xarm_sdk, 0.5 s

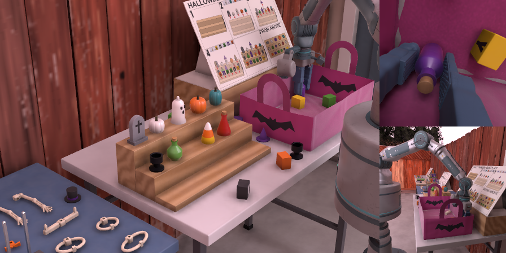R 537 -444 39, 0 0 -100, 9 100 0, 32. Base. Camera -345 1408 861, 54 -72 -43, -80 -60 -1
arm.set_servo_cartesian([536.7, -444.2, 39.1, 179.7, 0.0, 174.9])
arm.set_gripper_position(306)
base.move(0.0, 0.0, 0.0)

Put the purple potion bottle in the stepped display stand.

arm.set_servo_cartesian([536.5, -444.5, 57.5, 179.9, 0.1, 174.9])
arm.set_gripper_position(191)
base.move(-0.1, 0.0, 0.0)
